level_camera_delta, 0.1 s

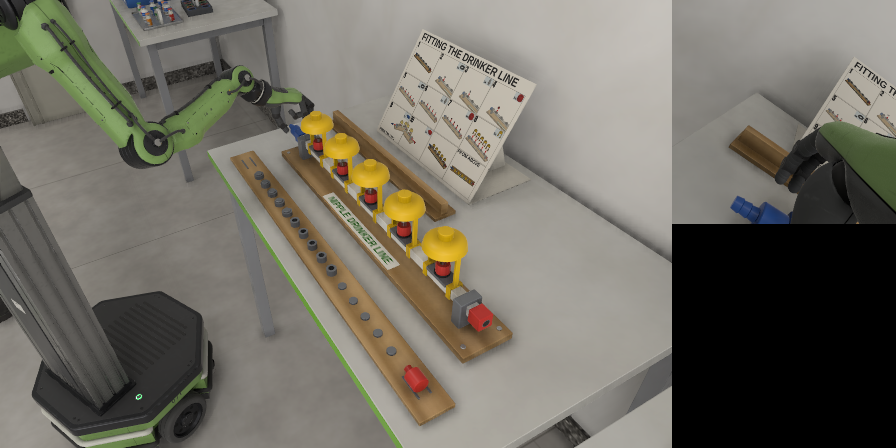R -155 698 1298, 19 97 13, 86 -23 46, 48, tips 15 15 124, 24 78 125, 6 78 125, -10 40 66. Base. Camera 786, -4 63 77, 100 7 0

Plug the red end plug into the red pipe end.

R485469495501500499501t500500500i500500500m500500500r500500500 B500500500
